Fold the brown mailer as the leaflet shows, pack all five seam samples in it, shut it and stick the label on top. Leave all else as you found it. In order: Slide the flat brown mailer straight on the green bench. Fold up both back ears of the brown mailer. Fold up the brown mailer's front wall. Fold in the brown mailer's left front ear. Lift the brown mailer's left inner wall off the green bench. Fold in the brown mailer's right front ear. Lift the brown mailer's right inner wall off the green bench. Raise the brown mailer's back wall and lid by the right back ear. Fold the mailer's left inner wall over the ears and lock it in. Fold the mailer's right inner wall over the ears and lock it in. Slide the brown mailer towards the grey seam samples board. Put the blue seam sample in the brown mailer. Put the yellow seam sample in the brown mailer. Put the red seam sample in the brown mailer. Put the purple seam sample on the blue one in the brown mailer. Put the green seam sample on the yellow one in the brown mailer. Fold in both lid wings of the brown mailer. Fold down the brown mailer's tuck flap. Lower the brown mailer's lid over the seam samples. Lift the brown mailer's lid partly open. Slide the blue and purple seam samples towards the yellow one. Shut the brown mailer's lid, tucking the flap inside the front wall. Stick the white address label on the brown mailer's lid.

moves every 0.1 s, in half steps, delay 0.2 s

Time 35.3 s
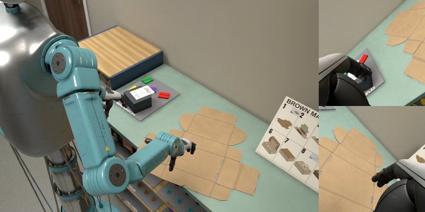C542 R517739436500600500566500575096t515488623i521606624m504606625e463664363 L447732496500600500434500425096t515512623i521394624m504394625e362688505

hold
Lm500502500
Li498500500m500519499
Li496500500m500544485
Li495500500m501555462
Lm502542456
Li498500500m502519468
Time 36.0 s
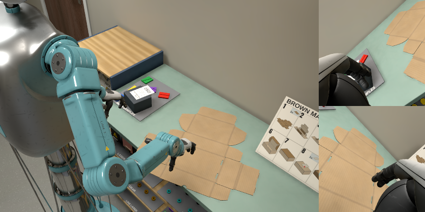C542 R517739436500600500566500575096t515488623i521606624m504606625e463664363 L447732496500600500434500425081t515512623i518394624m504438610e362688505

Lm501505486
Lm500502493
Lm500500495
Rm500498500
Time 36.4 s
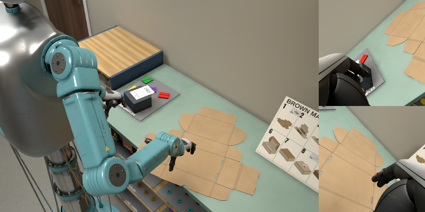C542 R517739436500600500566500575096t515488623i521606624m504606625e463664363 L447732496500600500434500425071t515512623i516395624m506457578e362688505

Ri498500500m500481499
Ri496500500m500456485
Ri495500500m501444462
Rm502458456
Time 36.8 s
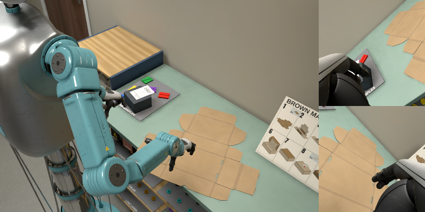C542 R517739436500600500566500575092t515488623i519605624m504585623e463664363 L447732496500600500434500425072t515512623i516395624m506456574e362688505

Ri498500500m502481468
hold
Rm501499493
Ri499499500m500500495
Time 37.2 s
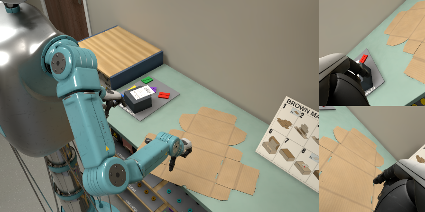C542 R517739436500600500566500575071t515488623i516605624m506544579e463664363 L447732496500600500434500425072t515512623i516395624m506456574e362688505

R498482516t500506501i499494501 L493484519t500494501i499506501
R493454542t500511501i500489501 L485460550t500489501i499511501
R489436559t500512501i500486498 L477444573t500488501i500511501
R488432565t500511499i500487493 L476440578t500489499i500512495
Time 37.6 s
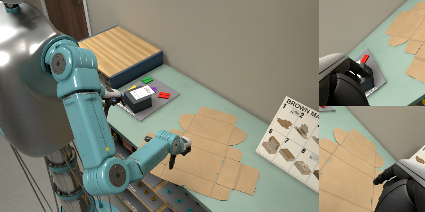C542 R516735440500600500566500575063t515493624i515599625m506544574e463665364 L445728500500600500434500425063t515507624i515401625m506456574e360687508

R488432563t500511494i500487486 L476440577t500489494i500513488
R490432562t500513486i501488485 L477440575t500487486i501513483e484484556
R490432562t500511484i500496492 L477442573t500489484i501509487
R490432562t500505490i501497495 L477440575t500495490i501503493
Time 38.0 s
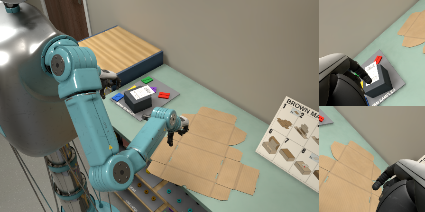C542 R514720454500600500566500575037t516509619i516579612m506544574e466669370 L440715517500600500434500425038t516491619i515419614m506456574e355685519

R488432563t500504494 L476440577t500496494i500502499
R488432563t500503500i501497499m500500499 L476440577t500497498i500503499m500500499
R489432561t500502498i500499500m500500501 L477440575t500498498i500501500m500500501
R490432562t500502499i500497499m500500499 L477442575t500498499i500503499m500500499
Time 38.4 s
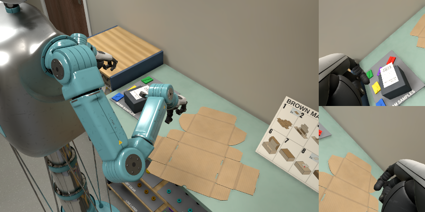C542 R511705467500600500566500575028t516517608i517576607m506544574e474673381 L435701533500600500434500425028t516483607i516424608m506456574e352681529

R490432563t501506498i501493498m500500497 L476440577t501500499i500499500m500500501e487468550
R488432563t500501499i500499500m500500499 L476440577e487464550
R489432561t500498500i499503501m500500501 L477440575t500501500
R489432561i499505501 L477440575
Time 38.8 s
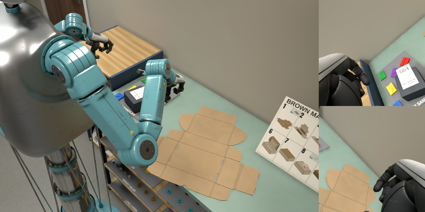C542 R509691481500600500566500575022t516521606i517571606m506544572e483674398 L430688550500600500434500425027t516482606i516425607m506456574e349674540

R490432562t500498500 L477440575
R490432562 L477442575
R492450547 L482456555
R495478521 L492480525
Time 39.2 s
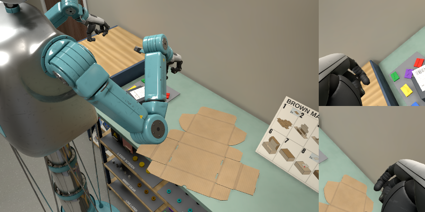C542 R507676494500600500566500575027t516517607i516576607m506544574e489671418 L425675566500600500434500425028t516483606i516424607m506456575e347666548

R500496502
hold
hold
hold
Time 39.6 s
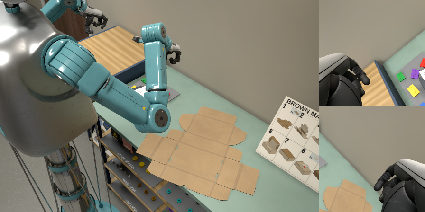C542 R506673496500600500566500575027t516518606i516576607m506544574e490670422 L423673569500600500434500425028t516483606i516424607m506456575e346665550

hold
R500500502 L500502502
hold
hold
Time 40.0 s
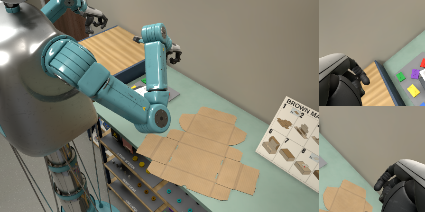C542 R506673497500600500566500575027t516518606i516576607m506544574e490670422 L423673569500600500434500425028t516483606i516424607m506456575e346665550

hold
E503499
E521494
E551485
E584475
E608467
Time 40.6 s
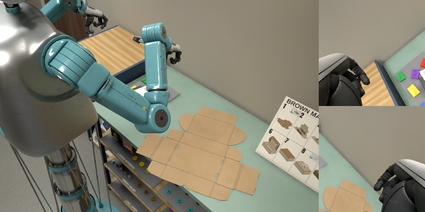C542 R506673497500600500566500575027t516518606i516576607m506544574e490670422 L423673569500600500434500425028t516483606i516424607m506456575e346665550

E618464
E611466
E586474
E551484
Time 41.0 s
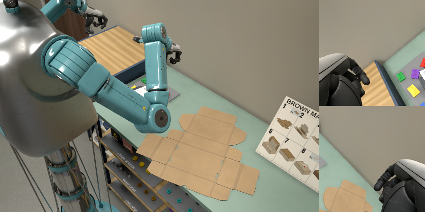C542 R506673497500600500566500575027t516518606i516576607m506544574e490670422 L423673569500600500434500425028t516483606i516424607m506456575e346665550

hold
hold
hold
hold
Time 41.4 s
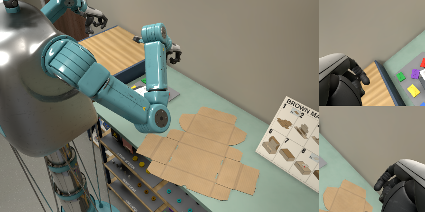C542 R506673497500600500566500575027t516518606i516576607m506544574e490670422 L423673569500600500434500425028t516483606i516424607m506456575e346665550

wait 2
B500499500
B499493499
B499482496
B498469494
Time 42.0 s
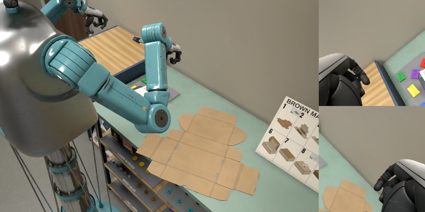C542 R507673496500600500566500575027t516518606i516576607m506544574e491670421 L424673569500600500434500425028t516483606i516424607m506456575e347665549

B497458492
B496450491
B495444489
B495440488
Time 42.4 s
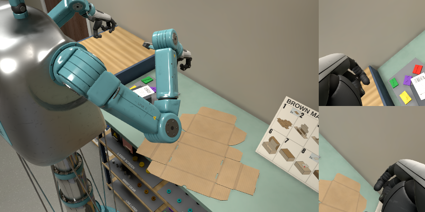C542 R521673481500600500568500574027t516518606i516576607m506544574e503670406 L440673555500600500432500426028t516483606i516424607m506456575e362665537

B495438488
B495439489
B495442489
B496448490
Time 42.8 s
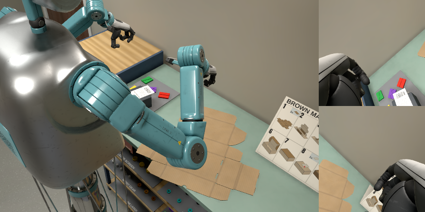C542 R541673456500600500570500571027t516518606i516576607m506544574e520670382 L463673533500600500430500429028t516483606i516424607m506456575e384665518

B496456492
B497466494
B498477495
B499488497
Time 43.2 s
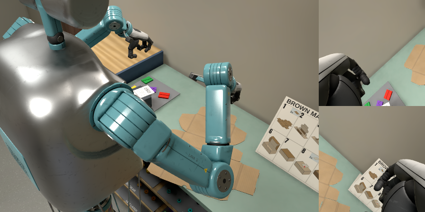C542 R555673437500600500572500569027t516518606i516576607m506544574e532670364 L479673516500600501428500431028t516483606i516424607m506456575e400665504

hold
hold
R497500502
hold
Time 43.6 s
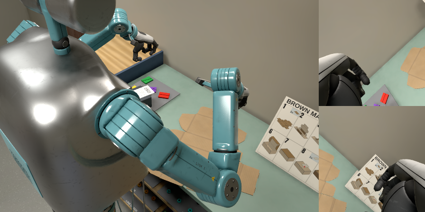C542 R557673434500600500573500569027t516518606i516576607m506544574e534670361 L481673514500600500427500431028t516483606i516424607m506456575e402665502

hold
hold
hold
hold
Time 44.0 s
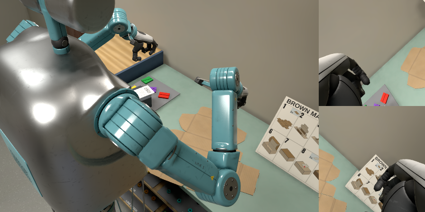C542 R557673434500600500573500569027t516518606i516576607m506544574e534670361 L481673514500600500427500431028t516483606i516424607m506456575e402665502

R500502500 L500502500
R502508499e500508500 L502508499e502510499
R500518500e500518503 L500518500e502520499
R500526500e500528503 L500526500e502530499
